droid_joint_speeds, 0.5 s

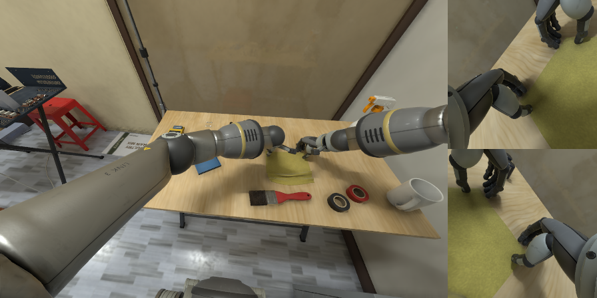R joints -55 142 26 80 33 -2 88, 722 -292 12, -1 0 -100, 94 34 -1, 26, tips 12 19 105, 17 58 105, 4 58 105, -11 59 102, -24 60 91. L joints 90 -4 -90 57 35 -56 61, 717 -152 12, -1 0 -100, -96 27 1, 26, tips 11 -20 104, 18 -58 105, 3 -59 105, -11 -59 102, -23 -60 92. Torso joints 158. Camera 276 9 527, 64 6 -76, 10 -99 0

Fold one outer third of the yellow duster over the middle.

[0.01, 0.00, 0.00, 0.02, 0.00, -0.02, 0.00, 0.79, 0.000, -0.003, 0.000, 0.000, -0.012, 0.000, 0.000, -0.017, 0.000, 0.000, -0.017, 0.000, 0.002, -0.015, 0.000, 0.00, -0.01, 0.00, -0.01, 0.00, 0.00, 0.00, 0.84, 0.000, -0.007, 0.000, 0.000, 0.009, 0.000, 0.000, 0.016, 0.000, 0.000, 0.013, 0.000, 0.001, 0.019, 0.000, 0.000]
